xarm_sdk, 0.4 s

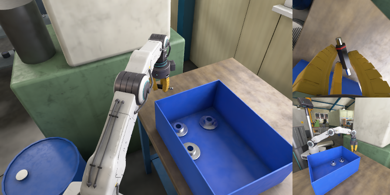R 646 38 979, 9 1 -100, 99 7 9, 28. Camera -24 -213 1608, 65 32 -69, 39 -92 -6
arm.set_servo_cartesian([646.0, 38.0, 979.5, 174.8, 0.1, 94.1])
arm.set_gripper_position(237)

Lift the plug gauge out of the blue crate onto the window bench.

arm.set_servo_cartesian([660.2, 41.9, 927.1, 174.5, 0.2, 94.1])
arm.set_gripper_position(34)
